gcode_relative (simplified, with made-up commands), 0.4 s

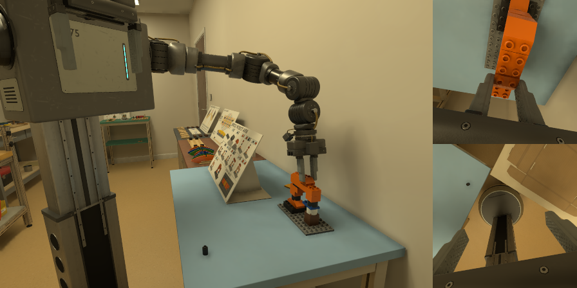R 363 -133 487, 0 0 -100, 0 -100 0, 110. L 600 364 153, 14 -15 -98, 72 70 0, 31. Camera 739 -378 439, -53 81 -23, 84 54 -3

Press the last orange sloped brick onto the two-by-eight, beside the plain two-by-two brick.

T2 G91 G1 X0.2 Y0.2 Z-8.6 A0.0 B0.0 C0.0 S19.6
